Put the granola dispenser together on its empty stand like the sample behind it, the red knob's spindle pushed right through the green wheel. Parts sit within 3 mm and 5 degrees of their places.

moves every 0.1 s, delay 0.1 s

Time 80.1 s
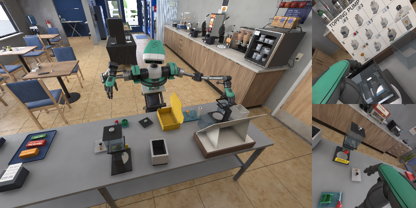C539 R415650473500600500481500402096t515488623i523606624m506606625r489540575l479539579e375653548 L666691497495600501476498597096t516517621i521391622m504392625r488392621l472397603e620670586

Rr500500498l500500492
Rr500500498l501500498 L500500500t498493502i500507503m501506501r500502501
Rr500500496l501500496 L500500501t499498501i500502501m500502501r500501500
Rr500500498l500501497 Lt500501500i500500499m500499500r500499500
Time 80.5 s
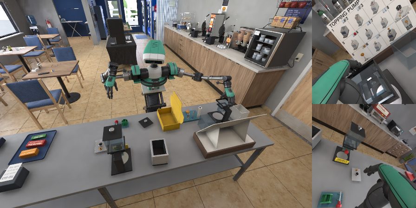C539 R415650473500600500481500402096t515488623i523606624m506606625r490540568l479539563e375653548 L666691497495600501476498597096t516517621i521390622m504392625r488392621l472397603e620670586

Rr500500498l500500498 Lt500501499i500499499m500499499r500499499l500498499
Rl500500499 Lt500500499i500498498m500498498r500498499l500497498
Lt500501498i500497498m500497498r500497498l500497498
Lt500504497i500494496m500493495r500493496l500493495
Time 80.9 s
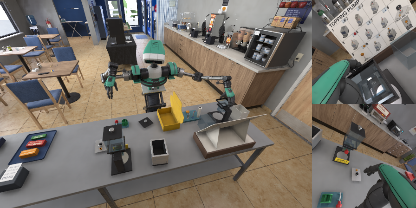C539 R415650473500600500481500402096t515488623i523606624m506606625r490540566l479539560e375654548 L666691497495600501476498597096t516519619i521389621m504390624r488390620l472395602e620670586

Lt499507496i500492495m500491494r500491494l500490493
Lt499505497i500495497
Ll500495496
L500498500r500498499
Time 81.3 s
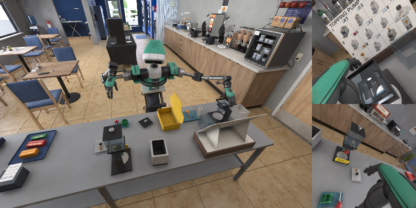C539 R415650473500600500481500402096t515488623i523606624m506606625r490540566l479539560e375654548 L666691497495600501476498597096t515526616i521382616m504381618r488382614l471385595e620670586

L500489500
L499479501
L496474506
L491475515
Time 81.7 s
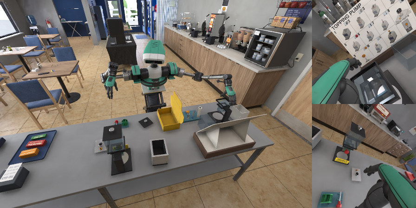C539 R415650473500600500481500402096t515488623i523606624m506606625r490540566l479539560e375654548 L665686497495600501476498597096t515526615i521382616m504381617r488380613l471384593e620669585

L483480529500500499500
L475485541
L472488544500500499500
L471488540500500499500e494435572
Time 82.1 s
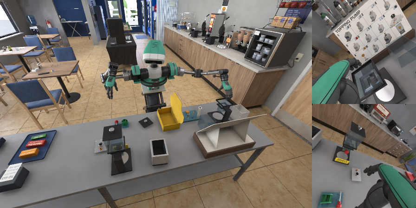C539 R415650472500600500481500402096t515488623i523606624m506606625r490540566l479539560e375654548 L658678510497600500476499597096t515526615i521382616m504381617r488380613l471384593e623665599

L471489537e483427564
L470489544500500500500e473437559
L469489549
L471489549499499500500
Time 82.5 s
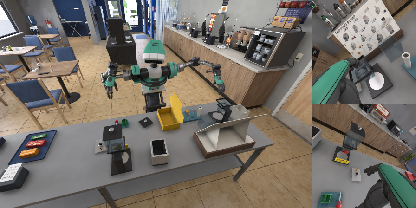C539 R415650472500600500481500402096t515488623i523606624m506606625r490540566l479539560e375653548 L646674526500600501477499597096t515526615i521382616m504381617r488380613l471384593e617640626

L475490542
L481492531
L487496520
L494498509
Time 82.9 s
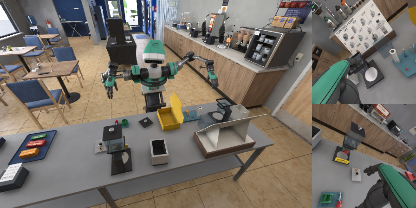C539 R415650473500600500481500402096t515488623i523606624m506606625r490540566l479539560e375653548 L637670542500600499476501597096t515526615i521382616m504381617r488380613l471384593e605631643

L498499503
hold
hold
hold
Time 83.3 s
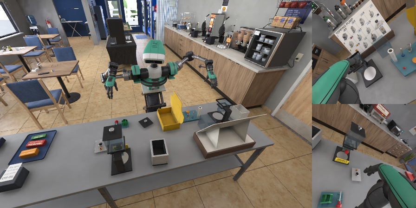C539 R415650473500600500481500402096t515488623i523606624m506606625r490540566l479539560e375653548 L636670543500600500476500597096t515526615i521382616m504381617r488380613l471384593e603631646

R500500500
R501501499501499498500
R503503499502498496500
R504504498503497494500
R505505498503497493500
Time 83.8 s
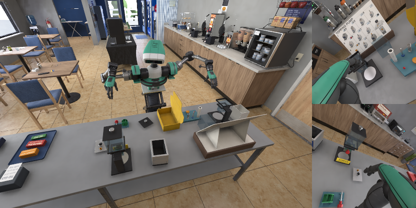C539 R416651472503600501482501402096t515488623i523606624m506606625r490540566l479539560e375653548 L636670543500600500476500597096t515526615i521382616m504381617r488380613l471384593e603631646

R506506497504496490500
R507506497505496488500
R508506496505496486500
R509505496505496483500
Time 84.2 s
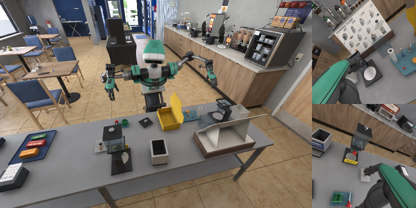C539 R419653471515599507488509401096t515488623i523606624m506606625r490540566l479539560e374653549 L636670543500600500476500597096t515526615i521382616m504381617r488380613l471384593e603631646

R509503495505496480500 L500500500
R508500494505497478500
R507496493504498476500
R505492491504499473500
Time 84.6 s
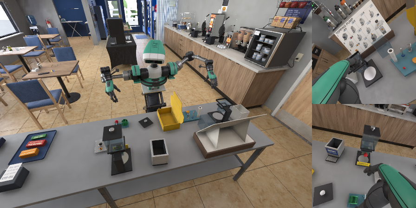C539 R423654470540590516497518402096t515488623i523606624m506606625r490540566l479539560e374654550 L636670543500600500476500597096t515526615i521382616m504381617r488380613l471384593e603631646

R502487488503501470500
R497482485502504468500
R490476483501507467500
R481472480501510465500
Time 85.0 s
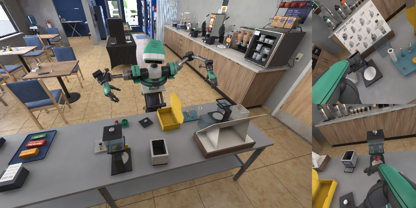C539 R426648465573566518505522403096t515488623i523606624m506606625r490540566l479539560e373653553 L636670543500600500476500597096t515526615i521382616m504381617r488380613l471384593e603631646

R472467476500513463500
R464465474500515462500
R461462474502517459500
R465460475507517455500
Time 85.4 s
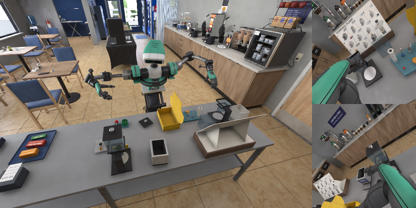C539 R416634455598522504500521402096t515488623i523606624m506606625r490540566l479539560e372653556 L636670543500600500476500597096t515526615i521382616m504381617r488380613l471384593e603631646

R475460477515514449500
R487463478523508443500
R498471478531502437500
R505485477536497434500
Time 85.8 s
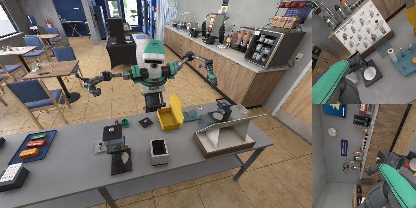C539 R405615445588456482502540408096t515488623i523606624m506606625r490540566l479539560e372652557 L636670543500600500476500597096t515526615i521382616m504381617r488380613l471384593e603631646

R507500476540493433500e499504500
R508517476543491433500e499505499
R511532477546490433500e500504499
R515548479549491434500e500502499
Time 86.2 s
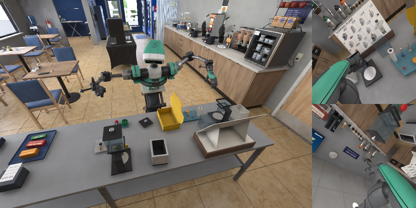C539 R404613434525418448557556440096t515488623i523606624m506606625r490540566l479539560e372654557 L636670543500600500476500597096t515526615i521382616m504381617r488380613l471384593e603631645

R519561484550494436500
R516563491548500444500
R506555497543507459500
R492542500536511477500
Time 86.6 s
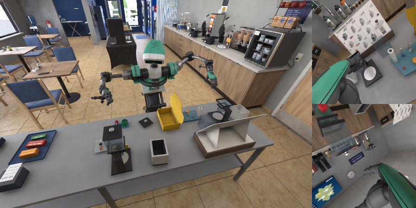C539 R408637425476473407595513472096t515488623i523606624m506606625r490540566l479539560e372655556 L636670543500600500476500597096t515526615i521382616m504381617r488380613l471384593e603631645

R482530501532510490500
R477521503530507495500
R481517505530504492500
R488516509530502486500
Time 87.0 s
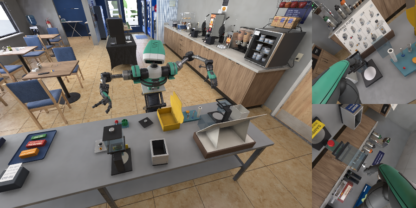C539 R402653425462524411592507463096t515488623i523606624m506606625r490540566l479539560e372655554 L636670543500600500476500597096t515526615i521382616m504381617r488380613l471384593e603631645

R497514513531500481500
R505510518530497479500e506500482
R512503522528493479500e507498482
R516497526526490480500e507497482
